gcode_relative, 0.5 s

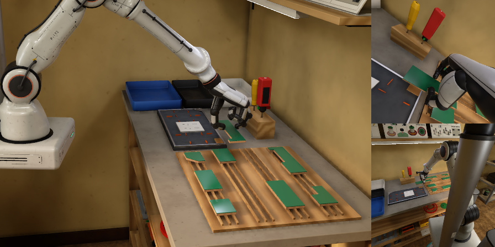R 740 157 72, 0 -1 -100, 98 18 0, 19, tips 24 39 155, 25 94 157, 9 64 89, -14 60 79, -31 60 72. Base. Camera 531 -1602 726, 3 94 -34, 100 -2 3

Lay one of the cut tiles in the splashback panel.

G91 G1 X-41.7 Y142.7 Z-9.1 A0.2 B0.0 C-0.5 S3.6
M100 (thumb) 1.1 0.8 -1.3
